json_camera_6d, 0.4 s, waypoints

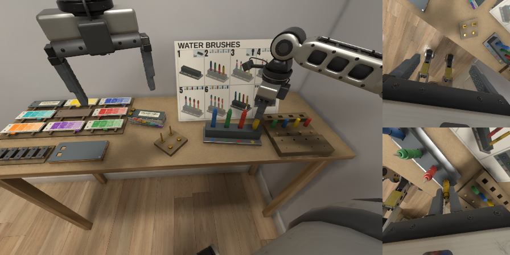R 222 -45 512, -1 71 71, 55 -59 59, 14. L -135 -70 292, 0 71 71, 91 -29 29, 110. Camera 448, 0 -71 -71
{"right": {"position": [0.222, -0.045, 0.512], "rotation": [-0.838, -0.388, 0.383, 0.545, -0.591, 0.595], "gripper": 0.014}, "left": {"position": [-0.135, -0.070, 0.292], "rotation": [-0.410, -0.644, 0.646, 0.912, -0.290, 0.290], "gripper": 0.110}}

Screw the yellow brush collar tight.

{"right": {"position": [0.222, -0.045, 0.512], "rotation": [-0.091, -0.703, 0.706, 0.996, -0.061, 0.067], "gripper": 0.009}, "left": {"position": [-0.134, -0.070, 0.292], "rotation": [-0.411, -0.644, 0.645, 0.912, -0.290, 0.291], "gripper": 0.110}}
